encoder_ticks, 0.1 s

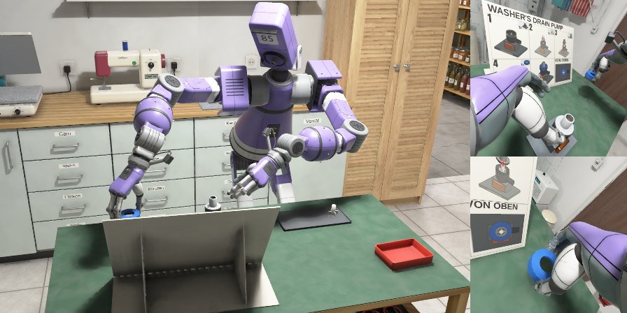R joints -37 124 38 57 -93 48 -122, 601 -587 958, 0 0 -100, 62 -78 0, 52, tips 16 13 124, 24 81 125, 6 79 125, -10 43 56. L joints 100 5 -77 79 62 -37 73, 531 -262 985, -27 -74 -62, -94 34 0, 77, tips 14 -1 125, 23 -95 125, 6 -92 125, -10 -41 66. Torso joints 402. Base. Camera 1862 -552 1650, -90 20 -38, 20 98 2
1631,3458,2481,2696,989,2598,663,52,16,13,124,24,81,125,6,79,125,-10,43,56,3183,2100,1172,2948,2757,1624,2875,77,14,-1,125,23,-95,125,6,-92,125,-10,-41,66,402,0,0,2048

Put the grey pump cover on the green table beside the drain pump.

1632,3457,2481,2697,989,2598,664,37,17,26,123,23,75,125,7,73,123,-10,43,56,3182,2101,1173,2948,2758,1624,2873,74,16,-4,125,23,-92,126,7,-91,125,-10,-41,65,402,0,0,2048
